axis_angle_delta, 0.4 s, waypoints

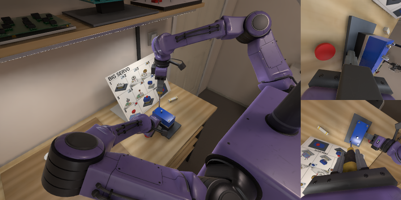R 486 -20 1099, 1 -1 -100, -64 77 -1, 30. L 418 46 889, 7 -63 -77, 8 -77 64, 0. Base. Camera 108 388 1523, 54 -49 -68, -67 -75 1

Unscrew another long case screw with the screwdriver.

right position: 0.0 0.0 -0.4; rotation: 0.00 0.01 1.00 65.1; gripper: 2.0
left position: 0.0 0.1 -0.4; rotation: 0.88 0.44 -0.19 0.4; gripper: 0.0
base: 0.0 0.0 0.0
